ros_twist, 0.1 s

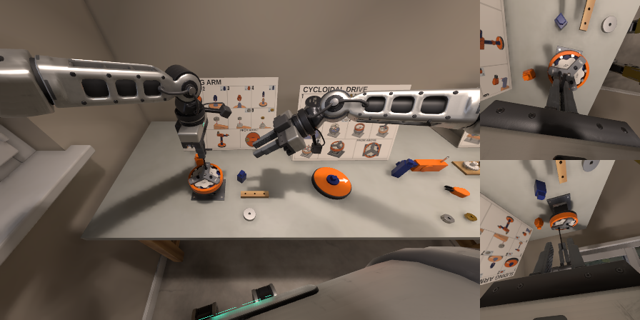R 421 -150 207, 20 74 -64, -97 26 0, 28. L 475 10 176, -1 -2 -100, -96 28 0, 5. Base. Head -14 49. Camera 116 -19 531, 64 -16 -75, -25 -97 0

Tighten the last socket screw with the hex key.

right_twist: {linear: {x: 0.000, y: 0.000, z: 0.000}, angular: {x: 0.00, y: 0.00, z: 0.00}}
right_gripper: {position: 0.028}
left_twist: {linear: {x: 0.001, y: 0.001, z: -0.005}, angular: {x: 0.02, y: -0.01, z: -2.11}}
left_gripper: {position: 0.000}
cmd_vel: {linear: {x: 0.000, y: 0.000}, angular: {z: 0.00}}
head: {pan: 0.00, tilt: 0.00}
